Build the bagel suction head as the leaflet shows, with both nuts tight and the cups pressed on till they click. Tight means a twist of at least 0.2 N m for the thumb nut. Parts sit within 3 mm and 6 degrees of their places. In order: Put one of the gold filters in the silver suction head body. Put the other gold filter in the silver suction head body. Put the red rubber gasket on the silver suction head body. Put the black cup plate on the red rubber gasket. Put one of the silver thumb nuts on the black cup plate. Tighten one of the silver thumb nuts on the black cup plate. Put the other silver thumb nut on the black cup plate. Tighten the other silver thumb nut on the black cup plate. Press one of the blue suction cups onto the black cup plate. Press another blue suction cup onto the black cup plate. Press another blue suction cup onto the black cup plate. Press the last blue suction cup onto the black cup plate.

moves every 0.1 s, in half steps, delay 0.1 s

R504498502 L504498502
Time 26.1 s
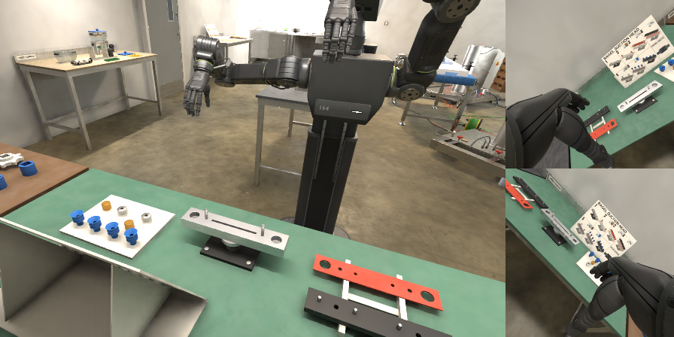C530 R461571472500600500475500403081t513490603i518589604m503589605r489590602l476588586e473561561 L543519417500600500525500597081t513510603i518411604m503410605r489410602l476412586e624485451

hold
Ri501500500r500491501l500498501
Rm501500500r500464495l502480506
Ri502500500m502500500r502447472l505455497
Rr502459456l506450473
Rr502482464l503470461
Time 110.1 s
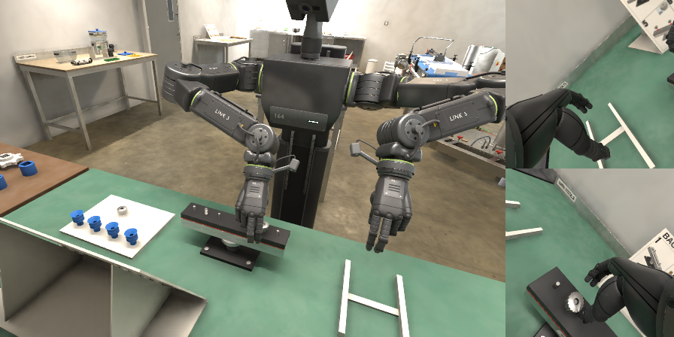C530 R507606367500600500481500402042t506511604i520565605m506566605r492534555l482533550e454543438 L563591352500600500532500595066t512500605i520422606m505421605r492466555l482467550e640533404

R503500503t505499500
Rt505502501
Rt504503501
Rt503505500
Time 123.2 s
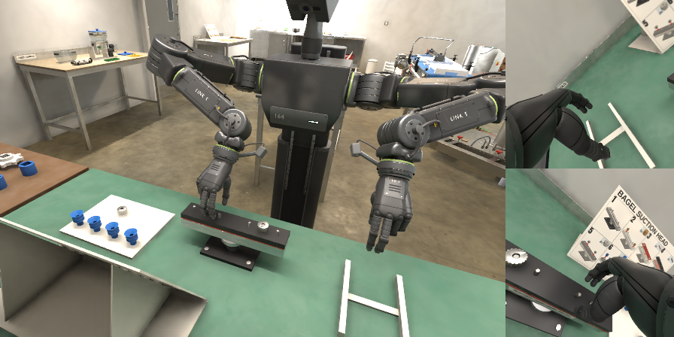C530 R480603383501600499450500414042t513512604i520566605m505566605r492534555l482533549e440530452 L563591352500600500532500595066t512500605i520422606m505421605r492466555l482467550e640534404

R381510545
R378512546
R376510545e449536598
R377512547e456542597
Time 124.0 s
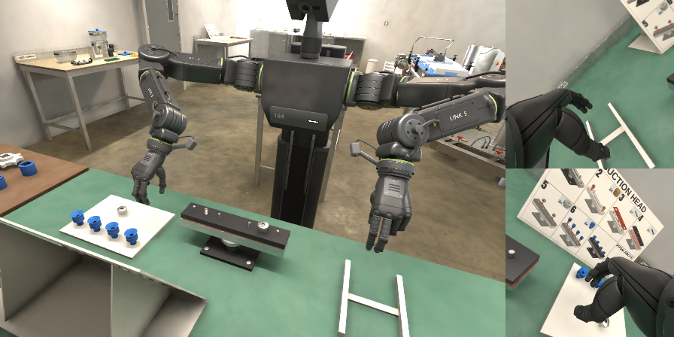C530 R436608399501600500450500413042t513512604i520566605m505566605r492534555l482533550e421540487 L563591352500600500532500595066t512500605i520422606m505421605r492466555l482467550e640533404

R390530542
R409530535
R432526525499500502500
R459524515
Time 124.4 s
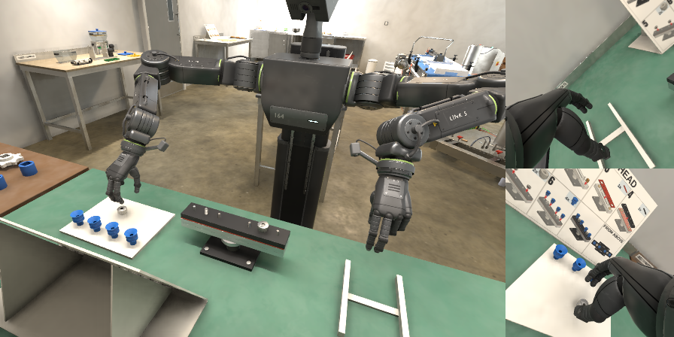C530 R417614406501600500450500414042t513512604i520566605m505566605r492534555l482533550e419545498 L563591352500600500532500595066t512500605i520422606m505421605r492466555l482467550e640533404

R479520508
R492514503
hold
hold
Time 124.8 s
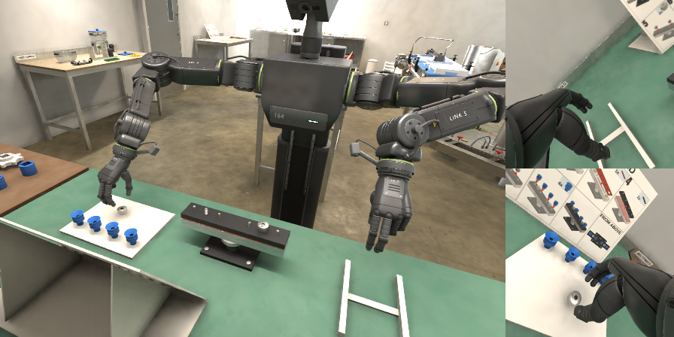C530 R411618408500600500450500413042t513512604i520566605m505566605r492534555l482533550e419547499 L563591352500600500532500595066t512500605i520422606m505421605r492466555l482467550e640533404

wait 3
R504498502
hold
R504498502
hold
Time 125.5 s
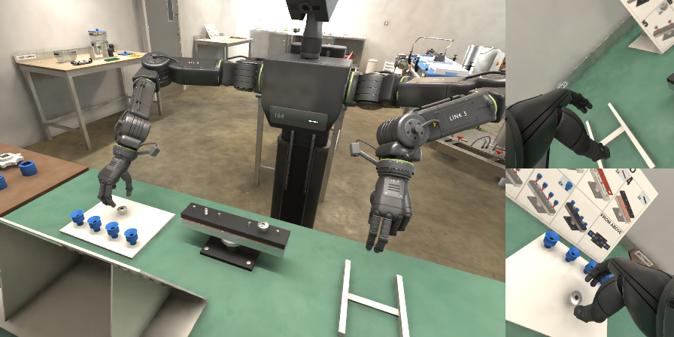C530 R411618408500600500450500413042t513512604i520566605m505566605r492534555l482533550e419547499 L563591352500600500532500595066t512500605i520422606m505421605r492466555l482467550e640533404

hold
R502512501
R502526501
R499534502
R498536504502500501500
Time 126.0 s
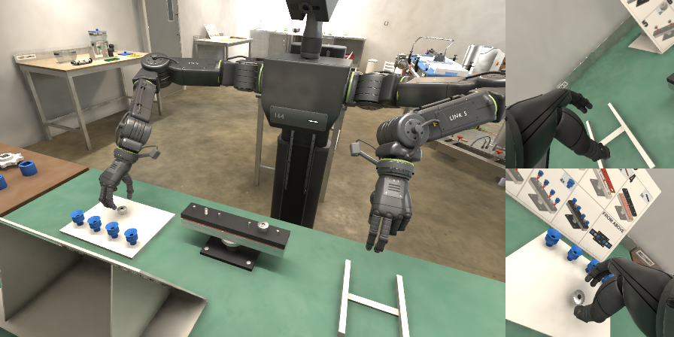C530 R411622407500600500450500413042t513512604i520566605m505566605r492534555l482533550e419548498 L563591352500600500532500595066t512500605i520422606m505421605r492466555l482467550e640533404

R501534503
R506530502
R506518502
R503508503
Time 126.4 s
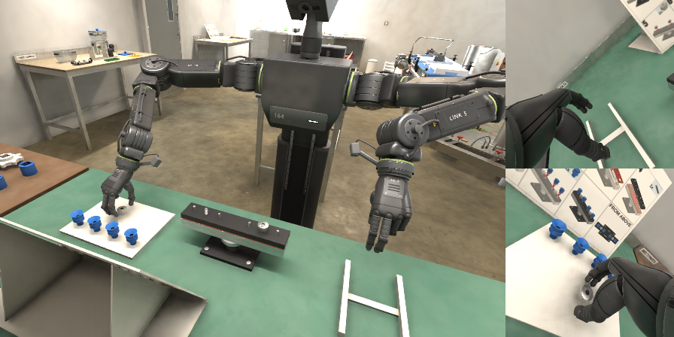C530 R411627408500600501450500413042t513512604i520566605m505566605r492534555l482533550e419549496 L563591352500600500532500595066t512500605i520422606m505421605r492466555l482467550e640533404

hold
hold
hold
Rt500506500i500494500m500494500
Rt500511500i500489500m500489500
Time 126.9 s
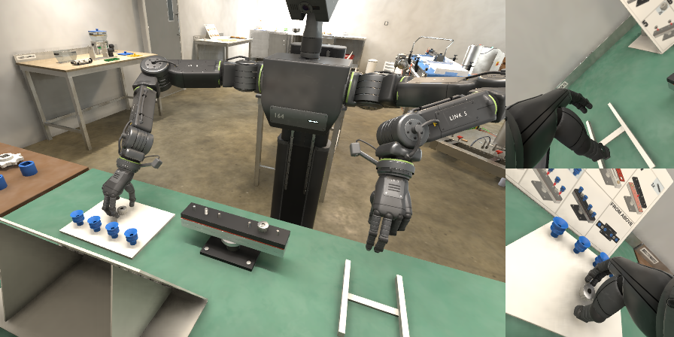C530 R411628408500600500450500413041t513512604i520566605m505566605r492534555l482533550e419550496 L563591352500600500532500595066t512500605i520422606m505421605r492466555l482467550e640533404

Rt500512500i500488500m500489500
R500500500t500503500i500499500m500499500
Rt501508498i499497499m500496498r500500498l500500499
Rt501516496i499493498m500493497l500500498
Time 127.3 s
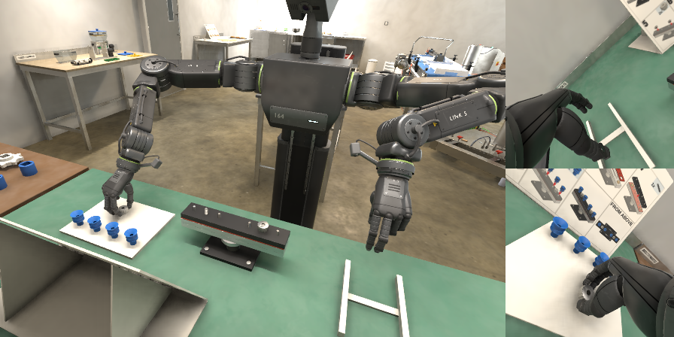C530 R411628408500600500450500413024t513521605i520557606m505558605r492534555l482533550e419550496 L563591352500600500532500595066t512500605i520422606m505421605r492466555l482467550e640533404

R502498501t501518494i499491497m500491496r500500497l501500498
Ri499491498m499490497l501501498
Rt501517495i499491498r500500498l501501498
Rr500500498l500500498
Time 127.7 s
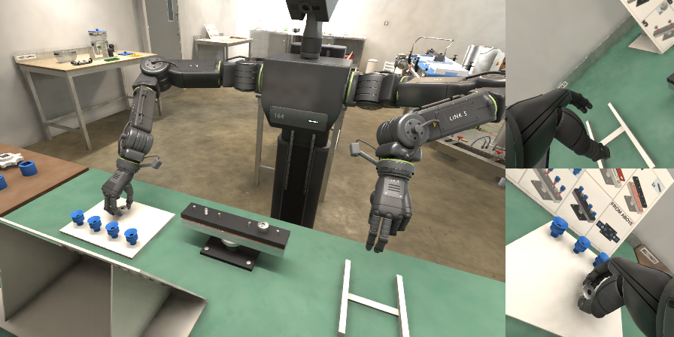C530 R411628408500600501450500413020t513524604i520556605m505557605r492534552l482534547e419550496 L563591352500600500532500595066t512500605i520422606m505421605r492466555l482467550e640533404

R501498503i499491497r500500498l500500498
hold
R503498503t501518494r500500498l500500498
R503500503
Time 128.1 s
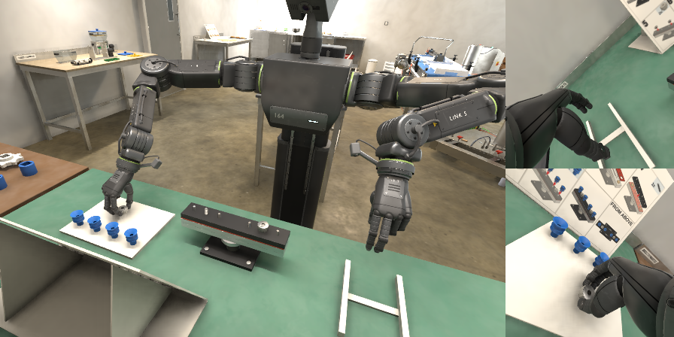C530 R411628408500600500450500413020t513523604i520555605m505556605r492534550l482534545e419550496 L563591352500600500532500595066t512500605i520422606m505421605r492466555l482467550e640533404

R504492502
R506480501i499492498r500501499l500501499
R521466496
R542456488500498500500
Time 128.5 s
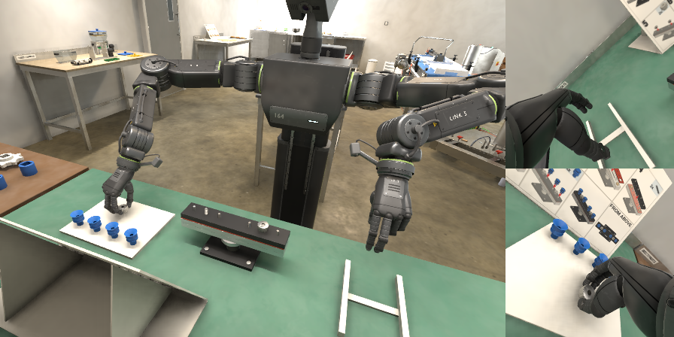C530 R412626408500600500450500414019t513523604i520555605m505556605r492534548l482535543e419550496 L563591352500600500532500595066t512500605i520422606m505421605r492466555l482467550e640533404

R569450477500496500500
R591446471500492500500r500501499
R603444468500488500500
R608442466500486500500
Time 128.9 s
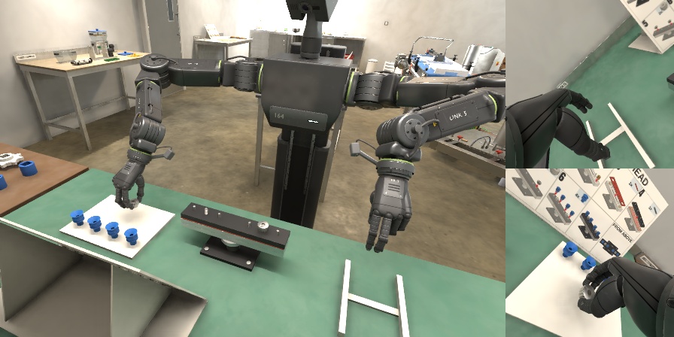C530 R424617404500600500452500412019t513524604i520555605m505556605r492535548l482535543e420548495 L563591352500600500532500595066t512500605i520422606m505421605r492466555l482467550e640533404

R610444462500484500500
R610446458500482500500e514474436
R611448459501482498500e517470431
R613446464501482498500e521468431
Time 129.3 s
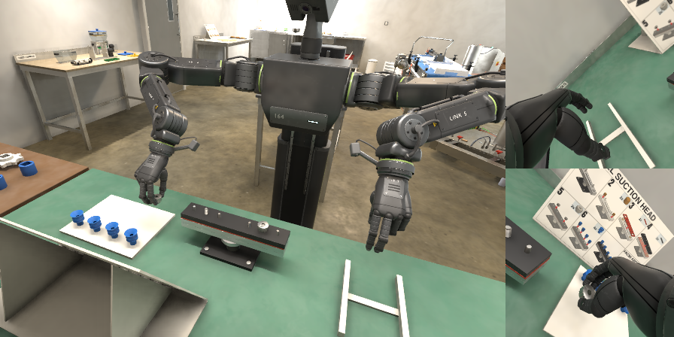C530 R444608397499600500461500408019t513524604i520555605m505556605r492535547l482535543e421544486 L563591352500600500532500595066t512500605i520422606m505421605r492466555l482467550e640533404

R615448467499484497500e526468429
R615454467498486499500
R606466465500490500500
R592484468500494500500
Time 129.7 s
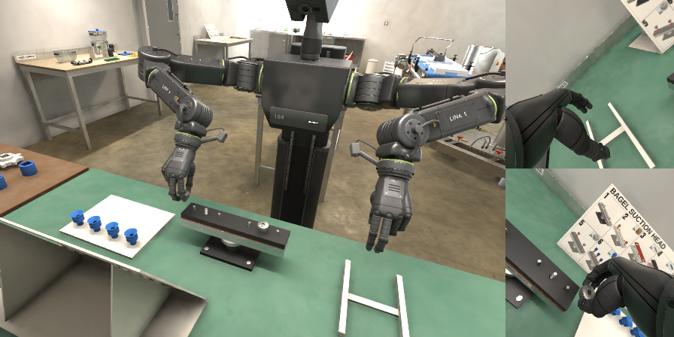C530 R464599390500600500470500404019t513524604i520555605m505556605r492535547l482535543e425539474 L563591352500600500532500595066t512500605i520422606m505421605r492466555l482467550e640534404

R568502475
R541514485
R519516495
R506510501
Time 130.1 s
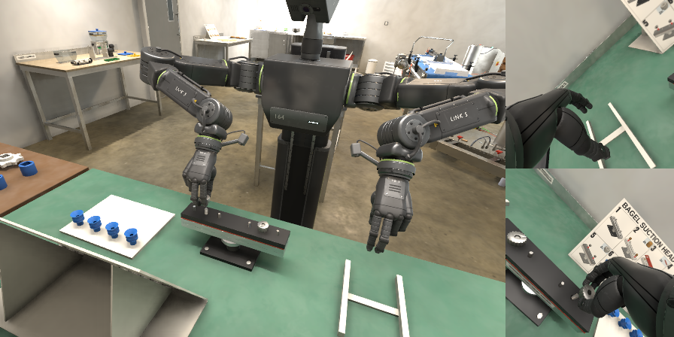C530 R476600385500600500472500404019t513524604i520555605m504556605r492535547l482535543e431538463 L563591352500600500532500595066t512500605i520422606m505421605r492466555l482467550e640534404

hold
R499500502
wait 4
R498500504
hold
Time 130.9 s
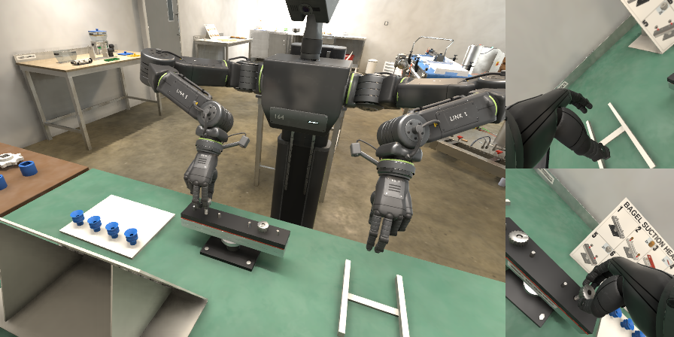C530 R476601385500600500472500404019t513524604i520555605m504556605r492535547l482535543e431539462 L563591352500600500532500595066t512500605i520422606m505421605r492466555l482467550e640534404

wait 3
R501500503
R502502501
R502506501
R500510500
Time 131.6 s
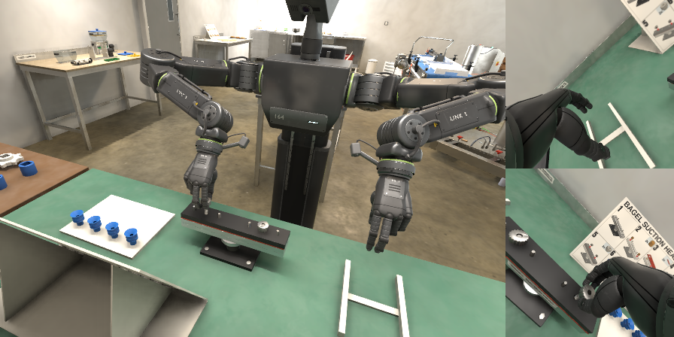C530 R476601385500600500472500404019t513524604i520555605m504556605r492535547l482535543e431539462 L563591352500600500532500595066t512500605i520422606m505421605r492466555l482467550e640534404

R501512503e502500494
R501510503
R503510503
R502510505
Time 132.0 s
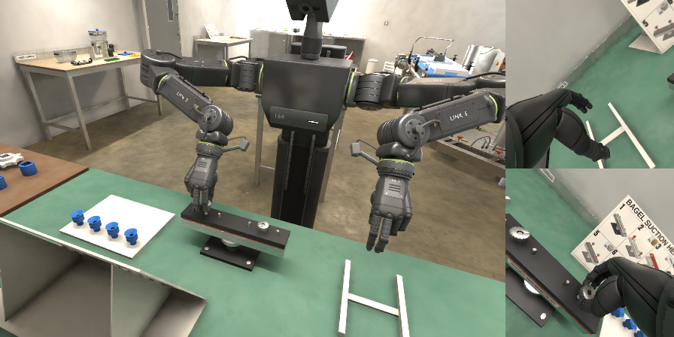C530 R476603385500600500472500404019t513524604i520555605m504556605r492535547l482535543e431539461 L563591352500600500532500595066t512500605i520422606m505421605r492466555l482467550e640533404

R500512504t501517495i498491497m501490496r499501499
R500512504
R500512504
R502510505
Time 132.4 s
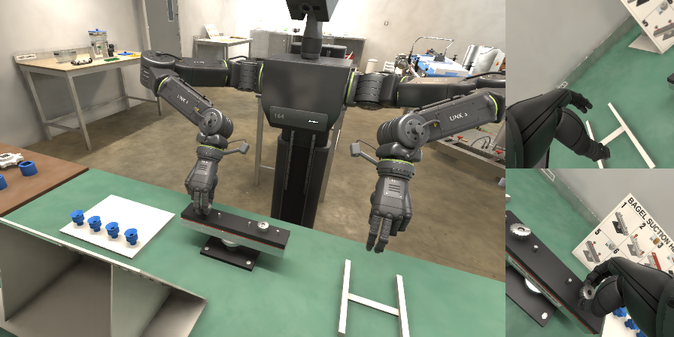C530 R476605385500600500472500404019t512524604i519555605m506557605r491536547l482535543e431540461 L563591352500600500532500595066t512500605i520422606m505421605r492466555l482467550e640533404

R501496503
R500496504
hold
hold
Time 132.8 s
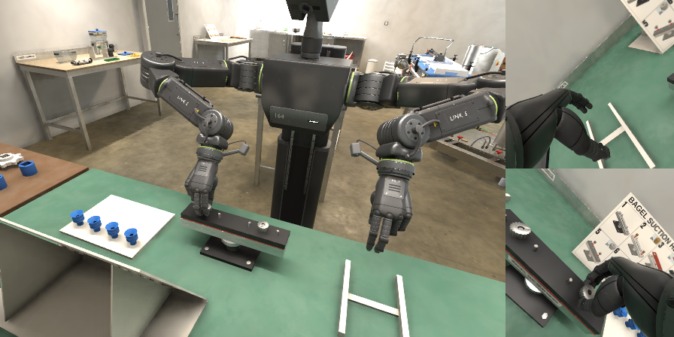C530 R476606385500600500472500404019t512524604i519555605m506557605r491536547l482535543e431541461 L563591352500600500532500595066t512500605i520422606m505421605r492466555l482467550e640533404

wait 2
Rt502513496i499493498m499492497
Rt501504499i500498499m500497499
R501498503t500499500i500501500m500501500
Ri500501500
Rt500498500i500501500m500501500
Rt500498500i500502500m500502500
Rt500494500i500505500m500505500r500499501l500500501
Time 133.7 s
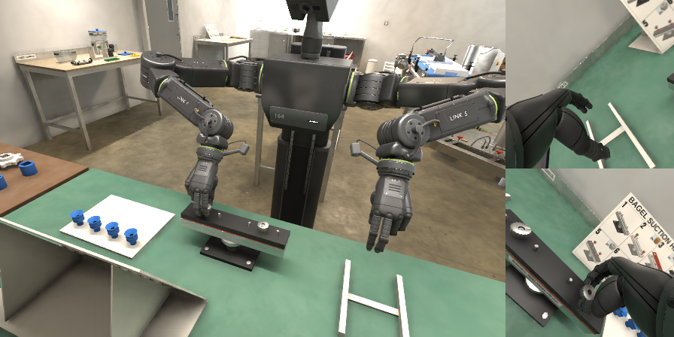C530 R476606385500600500472500404024t512522604i520558605m506560606r491536547l482535543e431541461 L563591352500600500532500595066t512500605i520422606m505421605r492466555l482467550e640533404

Rt500492500i500507500m500507499
Rt501493500m500504500r500498505l501498504
Rr500499504l501497504
Rl501499504
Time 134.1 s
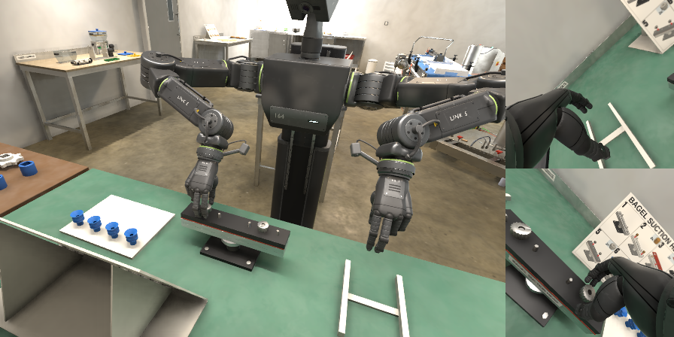C530 R476606385500600500472500404038t512514604i520565605m506566605r491534550l482534545e431541461 L563591352500600500532500595066t512500605i520422606m505421605r492466555l482467550e640533404

Rr500500502l500500503
R500498500
R504498486r500500502
R506496472l500500501
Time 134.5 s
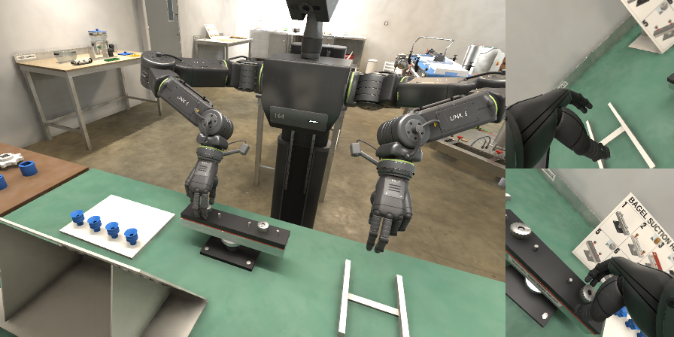C530 R476605385500600500472500404039t513513604i520565605m506566606r491534553l482533549e431541461 L563591352500600500532500595066t512500605i520422606m505421605r492466555l482467550e640533404

R505498467r500500502
R502498470
R497500477
R492500479
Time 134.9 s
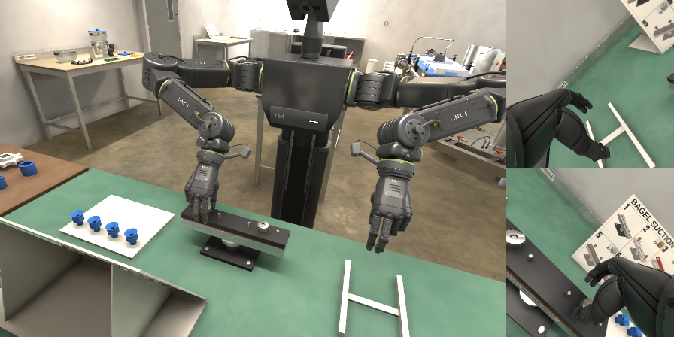C530 R477605379500600501472501404045t514508604i520565605m506565606r491534555l482533550e434541457 L563591352500600500532500595066t512500605i520422606m505421605r492466555l482467550e640533404

R487502484t499507500
R482502486t497509500
R478502491t495510500
R475502498t493509500
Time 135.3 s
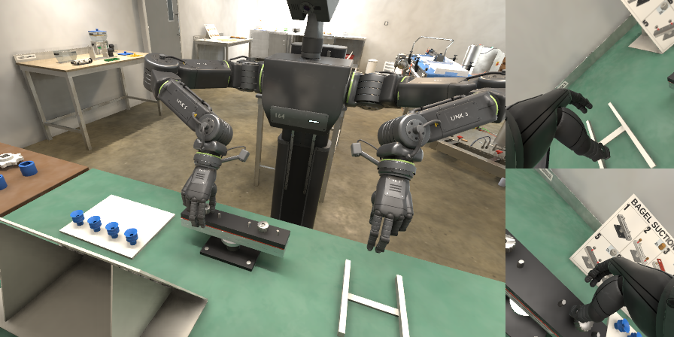C530 R476605376500600500472500404043t519510605i520565605m506565606r491534555l482533550e435541456 L564591352500600500532500595066t512500605i520422606m505421605r492466555l482467550e640533404

R473500506t490508499
R475502513t488506499
R481502520t487499499
R487502525t490494500
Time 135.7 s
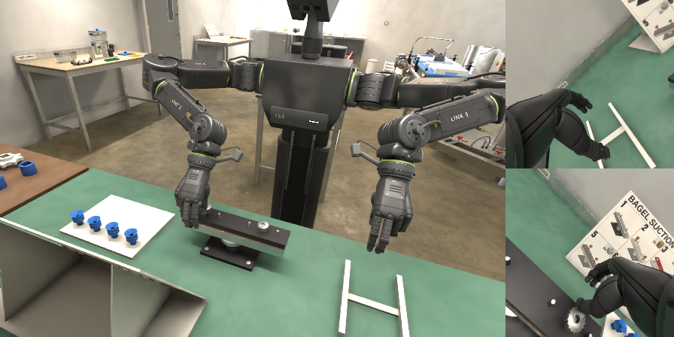C530 R472605376500600500472500404029t514523603i520565605m506565606r491534555l482533550e434542457 L563591352500600500532500595066t512500605i520422606m505421605r492466555l482467550e640533404

R495502526t494491500
R502502525t498489501e493496510
R509500519t501490501e498494504
R513498514t503492501
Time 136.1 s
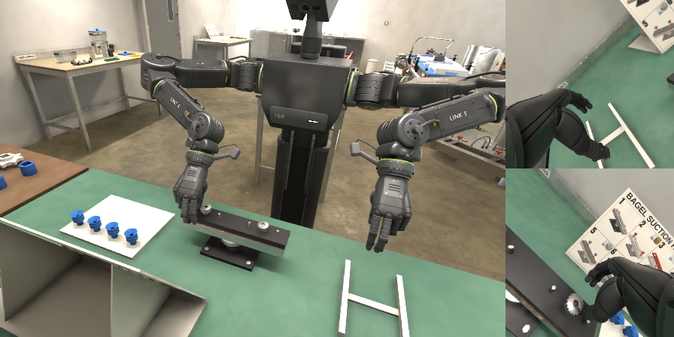C530 R471606380500600500472500404037t505515603i520565605m506565606r491534555l482533550e432542460 L563591352500600500532500595066t512500605i520422606m505421605r492466555l482467550e640533404

R518498510t505495501
R522498505t507497501
R522498499t507500501
R520500493t508502501
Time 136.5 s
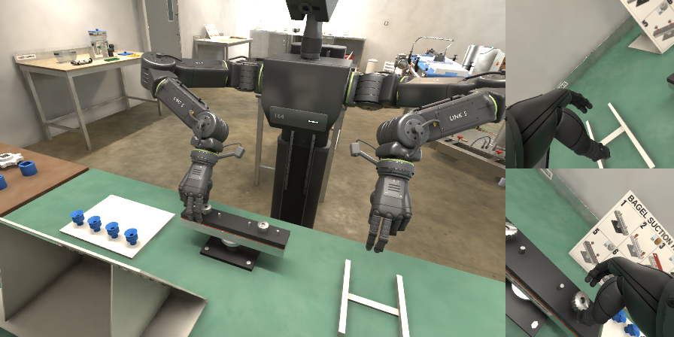C530 R474606381500600500472500404045t507508604i520565605m506565606r491534555l482533550e432541460 L563591352500600500532500595066t512500605i520422606m505421605r492466555l482467550e640533404

R516500487t508504500
R512500483t507507500
R504500480t506509500
R497500481t502509500
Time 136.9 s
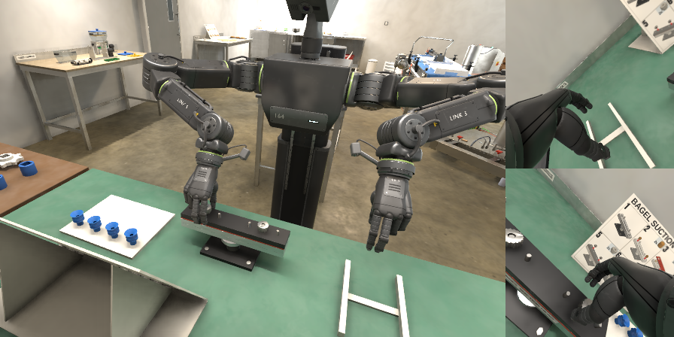C530 R477606379500600500472500404045t515507605i520565605m506565606r491534555l482533550e434541457 L563591352500600500532500595066t512500605i520422606m505421605r492466555l482467550e640533404

R489498484t500508499
R485498489t497506499
R481498494t496505499
R477500499t494503500
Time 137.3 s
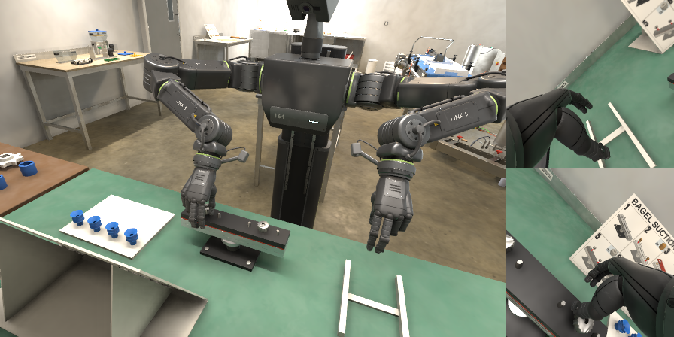C530 R476606376500600500472500404037t520515604i520565605m506565606r491534555l482533550e435542455 L563591352500600500532500595066t512500605i520422606m505421605r492466555l482467550e640533404

R475500507t492501500
R477500514t490498500
R480500522t489495501
R484500526t489491501
